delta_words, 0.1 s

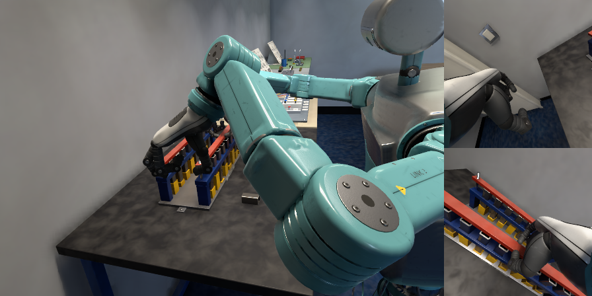R -30 362 933, 2 99 -14, -95 7 31, 9, tips 17 30 107, 18 62 108, 6 45 62. L -96 250 459, -1 100 0, 100 1 6, 28, tips 16 -17 107, 17 -76 108, 6 -44 74. Base. Camera 502, -3 39 92, 100 8 0

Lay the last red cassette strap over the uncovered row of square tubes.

R down 9 tipnear 1 close 9t500504498i502494498m500500500 L right 0t500500500i500500500m500500499 B500500500
